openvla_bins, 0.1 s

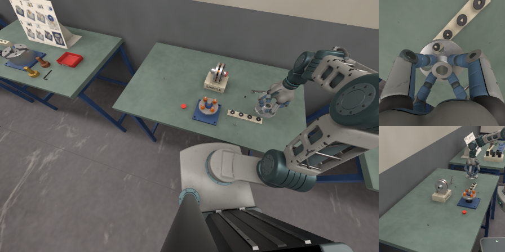R 420 -107 673, 1 41 91, 30 -87 39, 37, tips 0 -28 156, 28 0 156, 0 28 157, -28 0 156. Base. Camera 684, 0 -42 -91

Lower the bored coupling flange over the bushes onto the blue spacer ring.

109 125 124 127 129 131 35 128 128 128 128 128 128 128 128 128 128 128 128 128 128 128
